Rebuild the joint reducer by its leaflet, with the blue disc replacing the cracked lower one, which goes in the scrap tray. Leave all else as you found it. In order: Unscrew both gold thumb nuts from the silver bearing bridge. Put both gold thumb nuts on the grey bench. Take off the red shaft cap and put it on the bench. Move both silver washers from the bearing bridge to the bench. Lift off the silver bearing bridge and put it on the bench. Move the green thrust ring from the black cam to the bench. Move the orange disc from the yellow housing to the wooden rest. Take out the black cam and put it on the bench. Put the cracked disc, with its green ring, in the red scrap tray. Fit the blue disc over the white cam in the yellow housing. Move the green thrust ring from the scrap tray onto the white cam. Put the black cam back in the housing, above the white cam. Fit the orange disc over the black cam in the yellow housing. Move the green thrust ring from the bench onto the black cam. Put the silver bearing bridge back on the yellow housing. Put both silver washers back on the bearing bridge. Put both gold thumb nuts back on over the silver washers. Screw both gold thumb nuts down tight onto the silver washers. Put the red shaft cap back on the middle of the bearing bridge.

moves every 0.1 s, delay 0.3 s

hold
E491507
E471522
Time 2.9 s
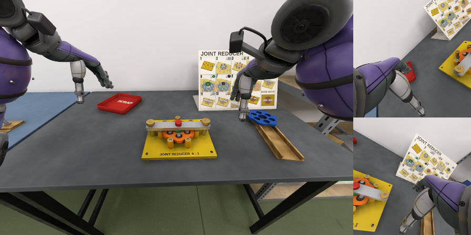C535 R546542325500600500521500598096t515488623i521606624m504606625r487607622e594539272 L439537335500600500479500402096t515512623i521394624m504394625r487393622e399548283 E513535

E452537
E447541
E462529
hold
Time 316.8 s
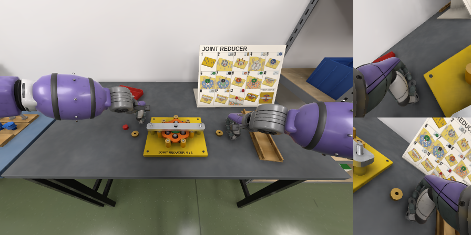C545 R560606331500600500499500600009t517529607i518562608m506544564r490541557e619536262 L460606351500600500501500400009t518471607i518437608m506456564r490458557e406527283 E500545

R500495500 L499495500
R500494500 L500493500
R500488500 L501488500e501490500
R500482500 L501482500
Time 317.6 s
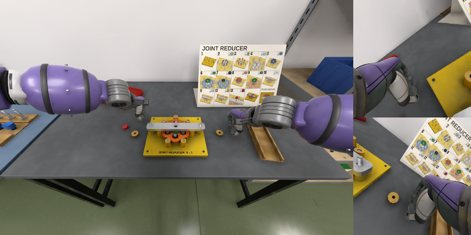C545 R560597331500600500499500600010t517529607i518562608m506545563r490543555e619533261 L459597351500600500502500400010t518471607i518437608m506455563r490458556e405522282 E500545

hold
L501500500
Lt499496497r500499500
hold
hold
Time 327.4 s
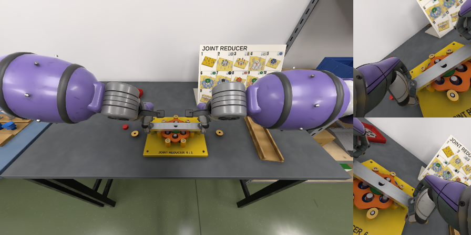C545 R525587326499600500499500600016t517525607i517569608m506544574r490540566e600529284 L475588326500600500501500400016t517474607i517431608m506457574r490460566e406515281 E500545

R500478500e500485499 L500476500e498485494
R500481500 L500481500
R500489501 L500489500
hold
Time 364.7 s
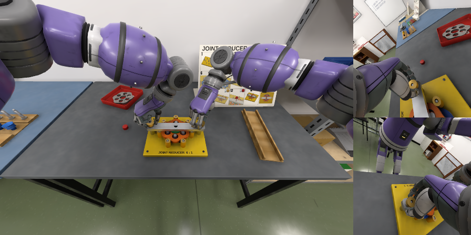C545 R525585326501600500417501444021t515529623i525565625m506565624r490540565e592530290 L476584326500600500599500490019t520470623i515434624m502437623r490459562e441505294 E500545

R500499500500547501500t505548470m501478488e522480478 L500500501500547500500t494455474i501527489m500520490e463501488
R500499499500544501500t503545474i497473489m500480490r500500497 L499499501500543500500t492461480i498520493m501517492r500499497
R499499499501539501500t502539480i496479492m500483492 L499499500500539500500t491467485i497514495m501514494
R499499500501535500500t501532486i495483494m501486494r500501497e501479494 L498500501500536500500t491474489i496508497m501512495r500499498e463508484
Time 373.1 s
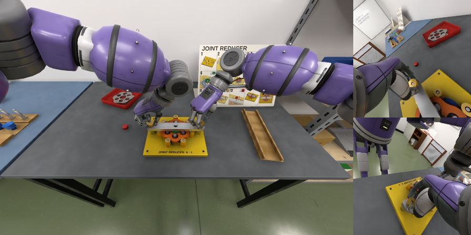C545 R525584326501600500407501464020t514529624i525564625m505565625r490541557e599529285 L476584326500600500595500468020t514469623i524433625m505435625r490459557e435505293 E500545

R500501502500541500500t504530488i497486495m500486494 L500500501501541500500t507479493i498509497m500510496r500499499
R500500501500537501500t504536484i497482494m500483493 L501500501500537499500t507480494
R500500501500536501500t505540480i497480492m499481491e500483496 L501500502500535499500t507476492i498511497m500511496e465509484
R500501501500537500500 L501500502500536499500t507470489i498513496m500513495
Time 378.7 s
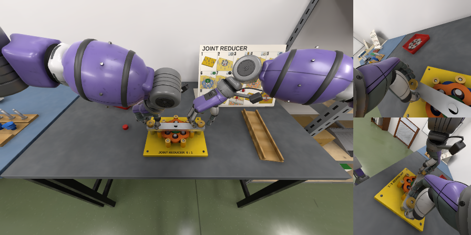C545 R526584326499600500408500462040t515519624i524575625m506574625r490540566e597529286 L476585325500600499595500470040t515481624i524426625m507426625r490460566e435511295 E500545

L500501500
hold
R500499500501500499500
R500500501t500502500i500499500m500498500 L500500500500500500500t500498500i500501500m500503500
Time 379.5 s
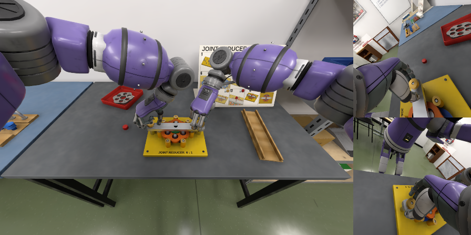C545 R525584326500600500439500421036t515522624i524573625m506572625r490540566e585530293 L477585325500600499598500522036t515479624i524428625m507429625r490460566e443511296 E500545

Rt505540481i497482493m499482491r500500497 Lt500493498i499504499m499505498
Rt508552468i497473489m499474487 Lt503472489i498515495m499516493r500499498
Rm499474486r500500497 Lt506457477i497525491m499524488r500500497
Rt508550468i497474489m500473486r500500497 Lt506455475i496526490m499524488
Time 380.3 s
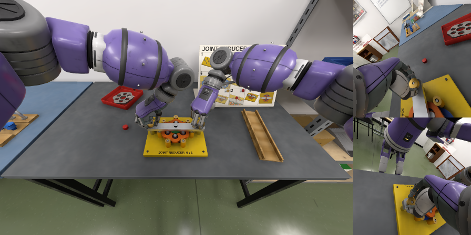C545 R526585326500600500439500421020t516530624i524564624m505565624r490540561e585530294 L477585325500600499598500522019t512468623i524433625m509436625r490460563e443511296 E500545

R500500498500520500500t505529489i496491497m495485494r500501498 L500499502501521500500t510479492i497513496m498512495
R499500499500542500500t505521493i497494498m498489496r500501498 L500499501500542499500t510484495i498511497m499510496r500499497e487484493
R499500500500554500500t505518495i498495499m499491497 L500499502500553499500t508487496i498510497m499508497
R500500500500556501500t504519494i498494498m500490496r500501499e540492470 L500499503501556499500t506485496i498512497r500499498
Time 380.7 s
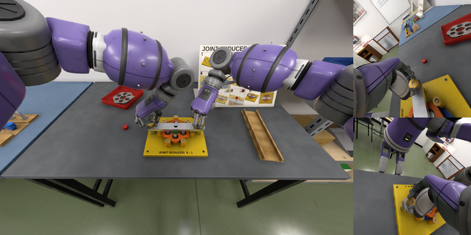C545 R526585326500600500435500424020t513530624i525563624m507566625r490541558e588531292 L477585325499600499599501516019t511469623i524433625m506436625r490459559e442510296 E500545

R500500501500552501500t504525491i498491497m500487495 L501499503501552499500t504480493i498515496m500510496
R500500501500547501500t503532487i498486495m500484493e522480478 L502499502500548499500t505472489i498518494m500513494r500499499e469491486
R501501501500544501500t504536483i498484494m499482491 L503499502500546499500t505470488i498519494m500513494
R501501500500539501500t503538482i497483494m499481492e508478488 L504499502501540499500
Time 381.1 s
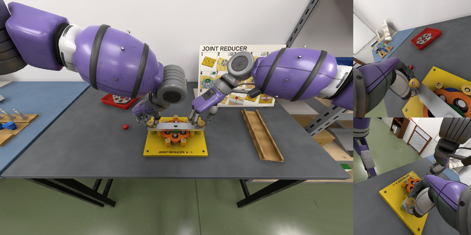C545 R525584326501600500400501499021t516529624i524565625m506566625r490543556e604527281 L476584325500600499578500438020t516470624i523432625m505437625r490458556e431504291 E500545

R501500500500537501500e504486493 L504499502501538499500t506471488e464510485
R501501500500537500500i497483494m500481492e503503497 L504499501500538499500e462514483
R501501500499541500500t503536483e500513503 L505499501500542499500t507473489i498517494m501512495e464511480
R501501501500542500500t502534485i498484494m500483492 L505500500500543499500t507475491i498517495m501511496e469505479
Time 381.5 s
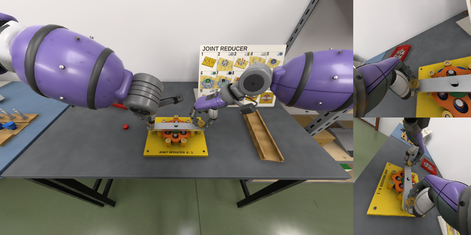C545 R526584326500600500413500550020t517530624i524565625m505565624r490543556e608519276 L476585325499600499535500406019t514469624i523433625m505437625r490457556e417504285 E500545

R501501501500543500500t502531487i497485495 L505499500500544499500t507476491i498516495m501510496e475502480
R501500501500542500500t502529487i497487495m501485493 L505500498499543499500t507476491i498515496m500510496e483499484
R502500501500541500500t501528489i497487496m501486494 L505500498499541499500t507478492i499514496m500509496e490496489
R502500501500537500500 L505500497500537498500i499513496e495498494
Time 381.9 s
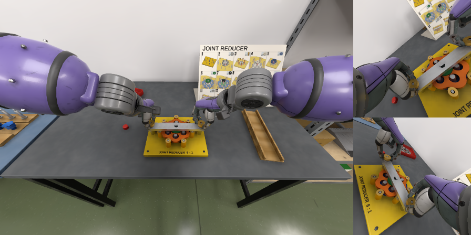C545 R525584326500600500463500593020t516530624i524565625m504565625r490543556e606522279 L476585326499600499469499405020t514470624i523433625m506437625r490457556e404507276 E500545

R502500500500532500500t501530488m500485494 L505500497500533498500t507479493m500508497e494510498
R502500500500531499500 L505499497500532499500e490525500
R502500500500532499500 L505499497499533499500e492535504
R502500500500537500500 L505500497499537499500t507477492m500508497e495543508
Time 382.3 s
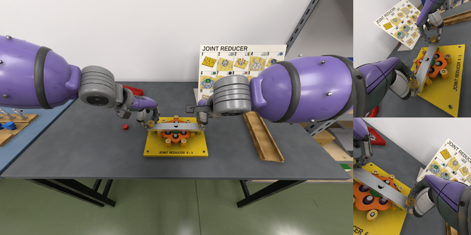C545 R525584326499600500511500599021t516529624i524565625m506565625r490543556e596522287 L476585326499600500428499430020t514471624i524434625m506437625r490457556e401507272 E500545

R502500500499540500500t501529488i498488496m499486494e465496516 L505499496499540499500e503544512
R502501500499544500500e460478515 L504499496499545499500e514533518
R502501499499550499500t500528489m500487494e455468511 L503500496499552499500e526520525
R503500499499556499500t501529488m500486494e453467507 L503500495499556499500e535512529
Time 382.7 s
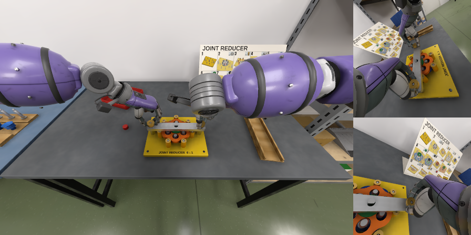C545 R525584326499600501558500582021t516529624i524565625m506565625r490543556e583521294 L476584326499600500403499474020t514471624i524434625m505438625r490457556e399524275 E500545

R503500499499558500500t501531487i498487496e458474504 L502500495499558500500t507475491e542507531
R502500498500545500500 L502499495499546500500e536503523
R502500498499521500500t502533486m500486494 L501499496499522500500
R502500498499506500500 Lt506476491
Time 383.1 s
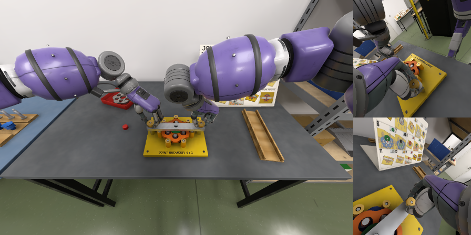C545 R525584326500600500598500520021t516528624i524564624m506565624r490543556e564509297 L477585326500600501412500547020t514472624i524434625m505439625r490457556e412530287 E500545

Rt502532487
Lt505476492m501505498
Rt501517495i498494498m499493497 L499500495499501501500t502487497i499506498m500503499
R501501497t500501500i500501500m499500500 L498500493t500500501i500500501m499500500
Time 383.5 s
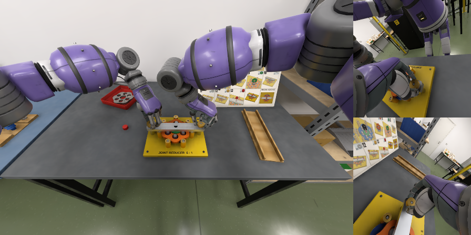C545 R525584326500600500600500491021t515528624i524563625m507565624r490543556e561509297 L477585326501600500430500571020t516472624i524435625m505439624r490457556e417530290 E500545

R501502497t500499500m500501500 L498500492t501501500i500499500m500499500
Rt500499500i500502500m501502500 Lt502500500i500497500m500498500
R500502498499488501500t500500499i500502500m501503500 L498501497500488500500t503499499i500496500m500498500
R500501499499466501500t500499499i500503500m500503500e510489495 L499501499500466501500t503499499i500496500m500497500
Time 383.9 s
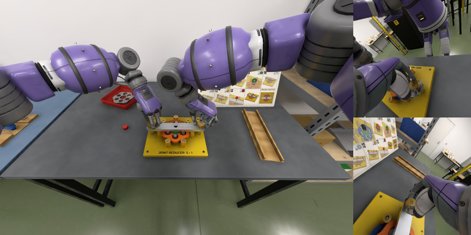C545 R525584326500600501600500491023t515526624i524564625m506565624r490543556e561510297 L477585325500600500430500572024t513476625i523435625m505439625r490457556e416530289 E500545

R500500499500449501500t499493499i500508500m500508500r500499504 L499500499500450501500t503504499i500492500m500489500r500501504
R500499499500445500500t499493500m500506501r500499505e527485489 L499499498500445500500i500494500m501488500r500501505e461490470
R500500500500448500500t499495501i499505501m500505501r500499505 L500499499500447499500t500504500i500497500r500501506
R500500500500454500500t500499501r500499505e531492487 L500499500501453499500t499501500m501497500r500501505e477481477
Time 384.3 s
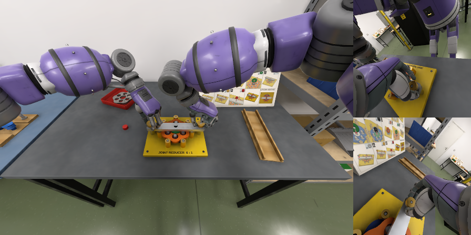C545 R525585325500600500597500524029t516524624i524567625m507568624r490543556e566506296 L476585324499600500411499546030t515477624i523431625m505435625r490457556e407530283 E500545

R501500500500458501500t500501500r500499505 L500500500501457499500m501501500r500501505
R500500499500460501500r500499504 L500500499501460499500t499499500
R500500499500464501500t500501500e537511485 L500500499500463499500
R500500500500464500500i500501500 L500500499500463500500i500499500e499496498
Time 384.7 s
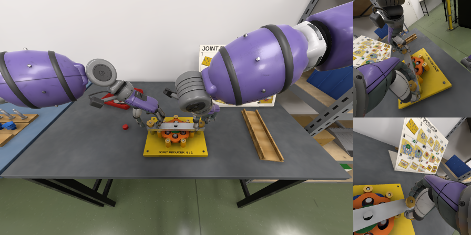C545 R525585326500600500555500584041t515518625i524574626m507574625r490541563e579502290 L476585324498600500404498473041t516482624i524426625m506424625r490459563e397522273 E500545

R501500501500462501500e536515481 L500500500500461500500
R501499501500460501500e539518478 L500500500500459500500
R501500500500459501500 L501499501501458500500
R501501500500461501500 L501499501501460500500
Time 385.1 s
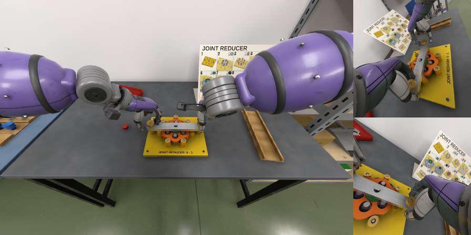C545 R525585325501600500503500600040t515519624i523574626m507574625r490540566e594506284 L476585324499600499432499427040t515481624i524426625m507426625r490459566e396520272 E500545

R501501501500464501500e510495488 L500500501501463500500
R500500501500465501500 L500500501500464500500
R500500502500468500500e503499497 L501500500500467501500
R501500502500470500500e506517500 L500501500500469501500e527498518
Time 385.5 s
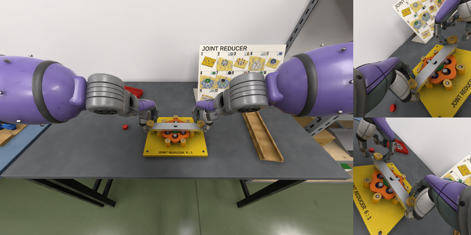C545 R525585325500600500446500584040t515519624i523575626m507574625r490540566e604509277 L476585324500600500485500401040t515481624i524425625m507426625r490459566e402520279 E500545

R501500501500470500500e508530502 L500501500500470501500
R500500500500468500500e505535505 L500500500499468501500
R500500501500462500500e498541510 L500500500499462500500e533500518
R500501500500456500500 L500501499499456500500e538491517
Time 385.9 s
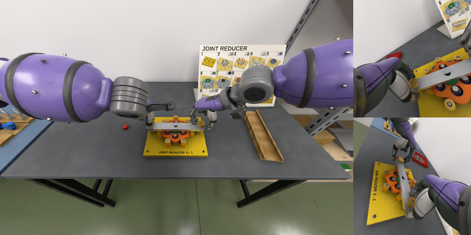C545 R525585325500600500413500550040t515519624i523575626m507574625r490540566e606514276 L476585324500600500533500406040t515481624i524425625m507426625r490459566e413520287 E500545

R500500500500450501500 L500500500500451501500e544475513
R499500500500446501500 L500500500500447501500e547469509
R499501500500443500500 L500501500500444501500e545475506
R499499501501445499500 L500499500499445500500e538481503
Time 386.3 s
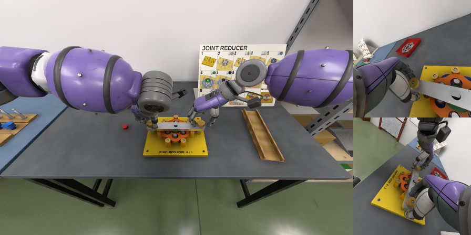C545 R525585325500600500400500494040t515519624i523575626m507574625r490540566e602527283 L476585324500600500580499440040t515481624i524425625m507426625r490459566e428515294 E500545

R499500500500462499500 L501499500499462500500
R500500500500484499500 L501499500500485500500e509496500
hold
L500500500500500500500
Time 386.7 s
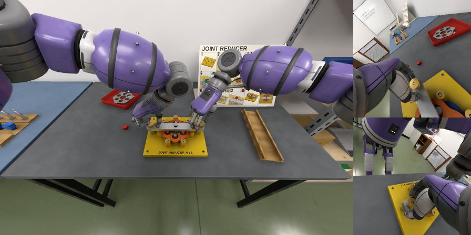C545 R525584325498600500434499424040t515519624i523575626m507574625r490540566e586530293 L476585324500600500599500515040t515481624i524425625m507426625r490459566e443508295 E500545

R500501500
Rt500502500i500498500m500498500 Lt500499500i500501500m500501500
Rt500508500i500492500m500492500 Lt500493500i500506500m500507500
R500500500m500494500 Lt500489500i500511500m500511500
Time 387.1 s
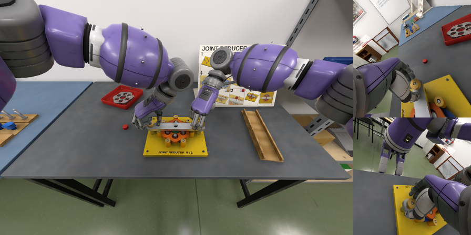C545 R525584325499600500440499420040t515519624i523575626m507574625r490540566e585530293 L476585324500600500598501521040t515481624i524425625m507426625r490459566e444507295 E500545

Rt502520495i499490498m499491497r500500499 Lt500496500i500503500m500502500
Rt500499500i500497500m500497500r500500501 Lt502481495i499508498m499508497r500500499
Rt501508498i500496499m500496499r500500501 Lt505463483i498517494m499516492r500500497
Rt503529489i499486496m499486495r500500498 Lt508448468i497527489m499525487
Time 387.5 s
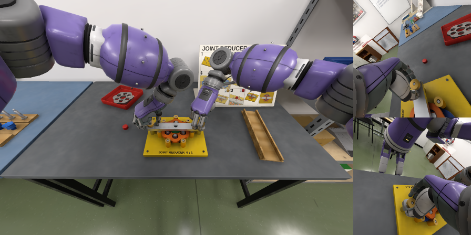C545 R525585325499600500439500420028t515525625i523568626m507568625r490540566e585530293 L476585324500600500598500520026t515474624i524433625m507434625r490459566e444507295 E500545

Rt507549474i497476490m499477488 Lt508451469m499518490r500500497
Rt508553467i496474488m499474486r500500497 L498499501t512454471i495531486m501514494r500500497
Rt508552468m498474486r500500497 Lt517464479i491531487m502507498
Rt508549472i495477490m497475488r500500497 Lt517470485i492526491m501507499r500500497
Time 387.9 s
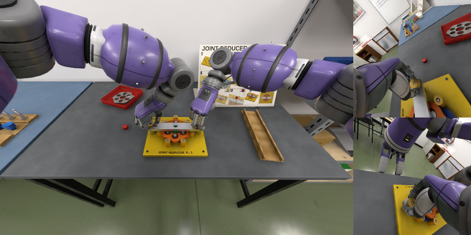C545 R525585326499600500439500420021t515528624i524563625m506565625r490540565e585530294 L477585324500600499598500520006t508462620i527433625m503450617r490459563e444507296 E500545

Rt507543478i494482493m500479490r500500497 Lt512474488i497520494m499507499r500499497
R499500500499502500500t506538483i495487495m500483493r500500497 L502499506501502499500t510481492i498515495m499507499
R499500500499519500500t505531488i496490496m500487494 L502499506501519499500t509488496i501511497m499504500r500499497
R499501500500540500500t504523493i498493498m498490496r500501497 L502499506501541499500t509496499i500508498m500500501
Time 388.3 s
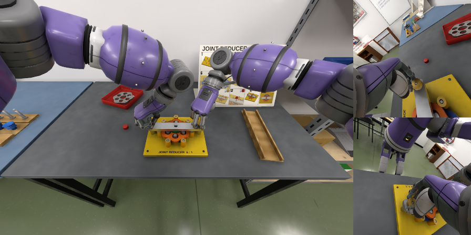C545 R526585326500600500439500421019t514528624i526560624m505564624r490540561e585530294 L476585323499600499598501521000t508456619i522439624m506447620r490459559e444507296 E500545

R500501500500553500500t502515496i498496499m499494498e542495473 L503499506501553499500t508500501i499506499m500498502r500499498e481484491
R500501501500556501500t501512497i499497499m500496498r500501498 L504500506500556499500t508502502i499505499m500497502e477484489
R500501501500553501500t501513497m501495498r500501499 L505500505500553499500t508503502r500499500e473488488
R501501501500549501500t502520494i499493498m500492497e524481476 L506500504500551499500t508504502i500506498m500498501r500500502e464499488
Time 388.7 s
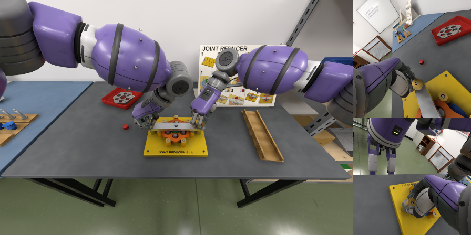C545 R525585326501600500409501459021t516527624i524562625m505565625r490541557e596529287 L475585323499600499596501473002t508458621i524436626m506445623r490458556e439503294 E500545

R502501501500543501500t503529490i498488496m500487495r500501500 L507500503500545499500t508504502i500507498m500498501r500501503e461509489
R502501500500540501500t504536485i497484494m499483493 L507500502500542498500r500501504e463506486
R502501500500537501500t504536484i497483493m499482492 L507500500500538498500t508502501r500501504e463510485
R502501500499536500500t504535485i497483494r500501499e502498497 L507500499500537499500i500508499m501499501e464516485
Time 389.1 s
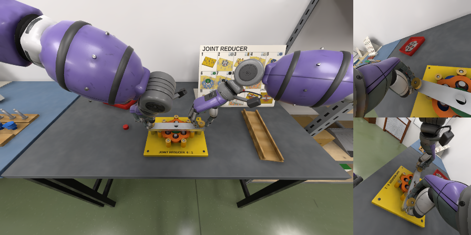C545 R525585326501600500402500522022t516528624i524563625m506565625r490542556e607521278 L475585324498600500560501420009t507461622i524432627m506443624r490457557e425502288 E500545

R501501500499538500500t503533486m500483493 L507500499499539499500t506500500r500501503e465513482
R502501500500540500500t503531487i497484494 L506501498499541499500e466515480
R502500500500540500500t502528489i497485495m501485494 L506501496500542499500i499508498e470515480
R502500500500540500500t502526490i498486495m501485494 L506501495499542499500t504497500m500502499r500500501
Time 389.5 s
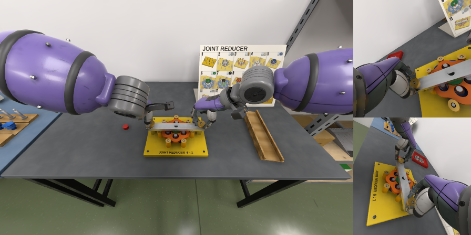C545 R525585325500600499428500570020t516529624i524564625m504565625r490543556e608518276 L475585325499600500510500401017t511468624i525431627m506439626r490459561e410506280 E500545

R503500500500541499500t502525491m501486494 L506501494498543499500r500500501
R503500500500539499500t501524492i498487496m500487495 L506501494498540498500
R502500499500535500500t502523492m500488496e474499521 L506501493499536498500t502497500r500500501
R502501500500532500500t501521493m500491497 L503501496500533499500e496513500
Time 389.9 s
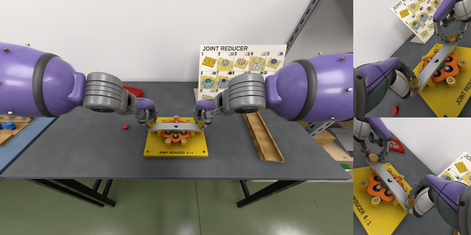C545 R525585325500600500486500599017t516531623i524562625m506564624r490543555e601519282 L475585325498600500446499416020t513469624i524428627m505439626r490459563e400510272 E500545

R501501500499532500500t501516495i498490497m500493498 L502501497500533500500e494530503
R500501500499535499500t500511497i499493498m500497499e470500518 L500502498499536500500e495542506
R500500500500540499500t501508498i499494499m500499500 L500501499499540499500e502543510
R499501499500544499500t502507498m500499500e462492516 L500501499499544499500e512537516
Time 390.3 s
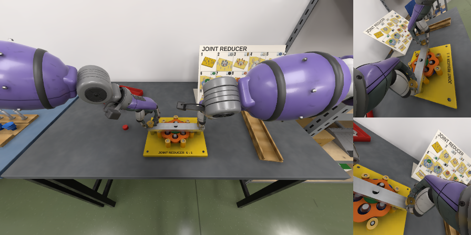C545 R525585326499600500536500593014t515532624i524563625m506560624r490543555e590519290 L476584325499600500412499452017t514469625i524438626m506435627r490459564e397515272 E500545

R498501500499550500500t503506499i499495499e455478513 L500501500499551499500e512520512
R499501500499554500500t503505499m500499500r500500501e452469508 L500501499499555500500
R500500500499555500500t503504499i499496499m500500501r500499502e458475504 L500501501499556500500
R500500501500547500500t503503500r500499503e469486502 L502501502499547500500
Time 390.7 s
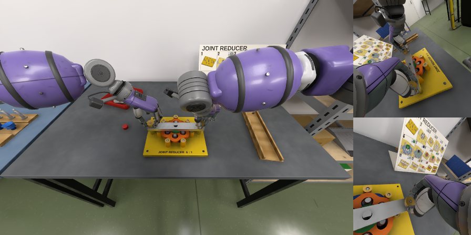C545 R525585325500600500580500560015t513531624i524564626m506560624r490543555e573515296 L476585324499600500400499506017t517469625i524439625m506436627r490459564e402530279 E500545

R500500502500527500500t504503500i499496499r500498503 L502500501500527500500
Rt503503500r500499503
Rr500499503
Rt503503500i499498500m500501500r500499503
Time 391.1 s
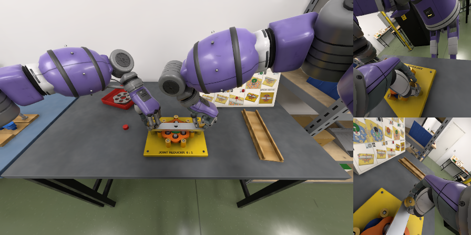C545 R525584325500600500600500493016t512530624i524562626m506561625r490542558e561508297 L476585324500600499429501570016t519470626i524439625m506439626r490459564e415531289 E500545

hold
Rt502503500 Lt497495499
Rt501502500i500499500m500499500 Lt498498500m500501500
R501501500501500500500t500501500m500499500r500501499 Lt499500500m500501500
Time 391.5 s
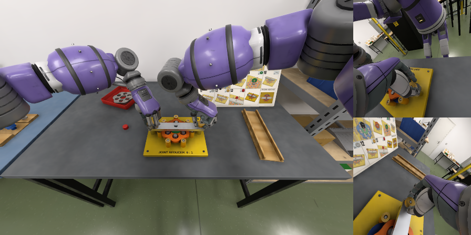C545 R525584325500600499600500491020t512528625i524564626m506562625r490541562e561508297 L476585324500600499431501572018t519472626i524439625m506438626r490459564e415531289 E500545

R501501501t501500500i500500499m500501500 L502500502t499500500i500499500m500499500
R500501502t501500499i500501499 L502501504t499500499i500497500m500499499
R500500503t501499499i500502499m500503499 L503500505t498501499i500496500m500498499
R500500503500499500500t502497500i500505500m500505500 L503500505501498501500t497503499i500495500m500496499
R500499502500482500500t503492500i500509500m500511500r500499502 L502500504501481501500t495507498i500490500m500490499r500500501
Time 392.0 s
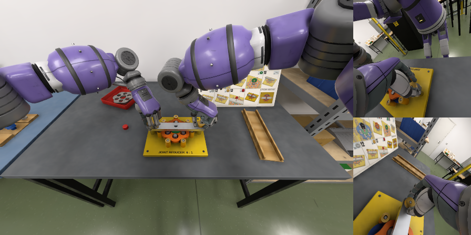C545 R526584325500600500600500491023t511525625i524565626m506563626r490541561e561508297 L476584324500600499431501572022t521474626i524439625m506437626r490459564e416531290 E500545

R500499501500461500500t504491499i499509500m500514500r500499503 L500500502501460501500t494509498i500489500m500489500
R499499499500449500500t503495500m500508500r500499504e522485491 L498499500501448500500t496506499i500492500r500500501
R500500499500446500500t501499500m501502500 L499499499501445500500t498502500m500497500r500500501
R500500500500449500500e531488487 L500500500501448499500t500498500
